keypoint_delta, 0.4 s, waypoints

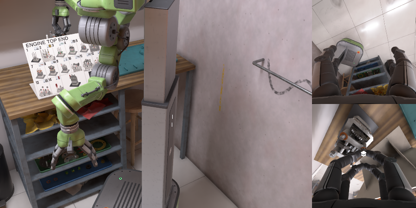R -537 751 1928, -4 98 -17, 97 0 -24, 6, tips 18 -12 145, 18 10 146, -18 5 145, -18 -5 145. L -275 857 934, 0 100 0, -99 0 -14, 126, tips 18 74 147, 18 -74 147, -18 -74 147, -18 74 147. Base. Camera 1782, 1 54 84, 100 -2 0

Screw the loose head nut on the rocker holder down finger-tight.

R504499498488500535454500512t500527483i500461474m500465473r500535473 L500500500 B500500500
